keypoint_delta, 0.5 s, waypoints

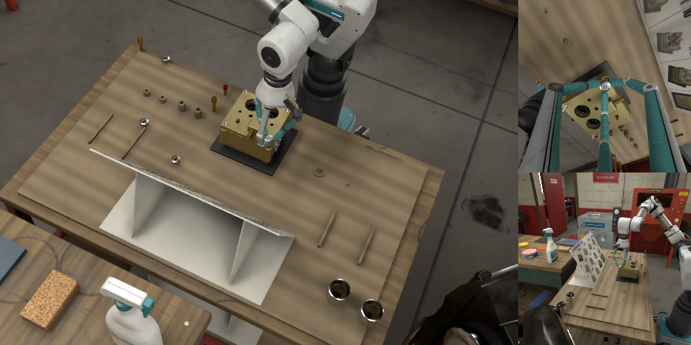R 97 1119 863, -1 100 0, -100 -1 -5, 22, tips 0 -17 199, 16 9 200, -14 8 199. Base. Camera 1250, 5 83 56, 100 -7 0

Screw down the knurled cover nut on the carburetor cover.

R499498499468499545533499456t500498500i502501499m497502500
